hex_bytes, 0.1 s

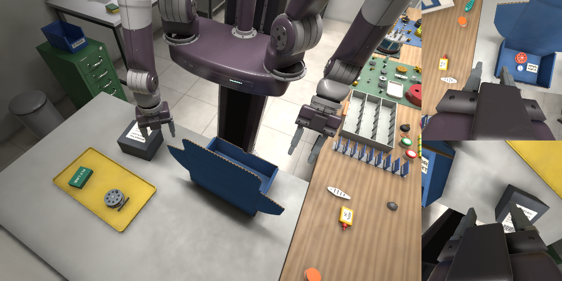R -170 590 463, 1 100 0, -97 1 -24, 76. L 242 500 328, -28 82 -50, -87 0 49, 42. Base. Camera 710, 0 80 60, 100 0 0

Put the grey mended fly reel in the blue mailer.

8978DD8108097F97223198047FF8058008008008C7800800800
